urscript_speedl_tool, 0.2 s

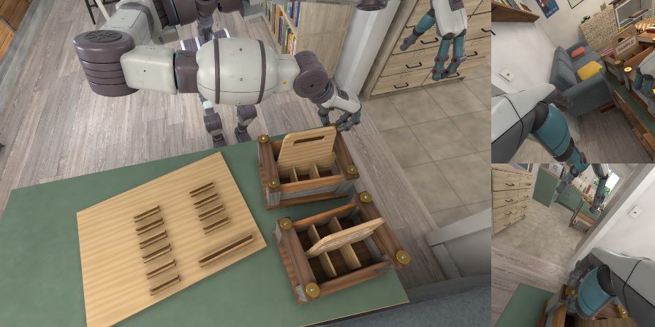R 237 609 485, 2 100 1, 100 -2 -3, 17, tips 20 40 152, 33 77 153, 8 78 154. L 477 477 605, 1 100 0, -34 0 94, 119, tips 21 14 152, 30 -130 154, 6 -130 154. Camera 1523, -6 86 50, 100 7 0

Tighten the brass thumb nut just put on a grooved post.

speedl(in_tool([-0.008, 0.003, -0.001, 0.02, -0.03, 1.08]), a=5) # right
rq_move(253) # right
set_thumb([0.008, -0.003, 0.000]) # right
set_index([0.000, 0.000, 0.000]) # right
set_middle([0.000, -0.005, 0.000]) # right
speedl(in_tool([-0.001, 0.001, 0.000, 0.00, 0.00, 0.00]), a=5) # left
rq_move(0) # left
set_thumb([0.000, 0.000, 0.000]) # left
set_index([0.000, 0.000, 0.000]) # left
set_middle([0.000, 0.000, 0.000]) # left
